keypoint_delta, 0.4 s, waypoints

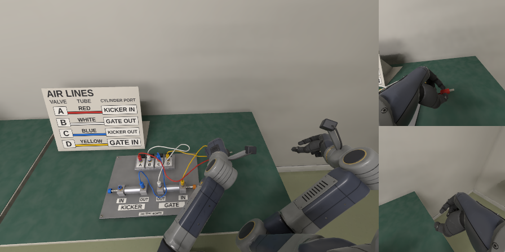R 383 484 349, -35 82 45, 79 0 61, 14, tips 15 27 125, 15 67 126, 7 44 74, -10 40 66, -21 39 60. L 145 577 383, 43 86 28, 35 13 -93, 2, tips 15 -34 124, 16 -58 126, 7 -44 68, -10 -41 60, -21 -40 54. Base. Camera 697, 0 74 68, 100 0 0

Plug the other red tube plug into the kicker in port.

R500500500503500503496500497t500500500i500500500m500500500r500500500l500500500 L496478443482508506489506498t500495499i501505498m500500500r500500499l500499500
